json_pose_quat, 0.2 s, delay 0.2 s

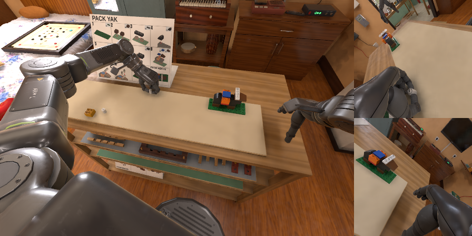R 501 -138 111, 0 0 -100, 97 24 0, 96, tips 15 -12 123, 21 106 124, 4 106 125, -13 107 122, -28 104 102. L 506 418 11, 0 0 -100, -11 99 0, 4, tips 18 -33 106, 18 -59 107, 7 -44 70, -10 -40 63, -21 -39 56. Base. Head 28 50. Camera 97 37 532, 51 30 -81, 47 -88 -4
{"right": {"position": [0.501, -0.138, 0.111], "rotation": [0.001, 0.616, 0.788, 0.000], "gripper": 0.096, "thumb": [0.015, -0.012, 0.123], "index": [0.021, 0.106, 0.124], "middle": [0.004, 0.106, 0.125], "ring": [-0.013, 0.107, 0.122], "little": [-0.028, 0.104, 0.102]}, "left": {"position": [0.506, 0.418, 0.011], "rotation": [0.001, 0.057, -0.998, 0.000], "gripper": 0.004, "thumb": [0.018, -0.033, 0.106], "index": [0.018, -0.059, 0.107], "middle": [0.007, -0.044, 0.070], "ring": [-0.010, -0.040, 0.063], "little": [-0.021, -0.039, 0.056]}, "base": [0.000, 0.000, 0.000], "head": [0.487, 0.871]}

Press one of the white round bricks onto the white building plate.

{"right": {"position": [0.501, -0.137, 0.111]}, "left": {"position": [0.506, 0.418, 0.015], "gripper": 0.000, "thumb": [0.017, -0.037, 0.104], "index": [0.019, -0.052, 0.104], "middle": [0.007, -0.044, 0.065], "ring": [-0.010, -0.040, 0.059], "little": [-0.021, -0.040, 0.054]}}
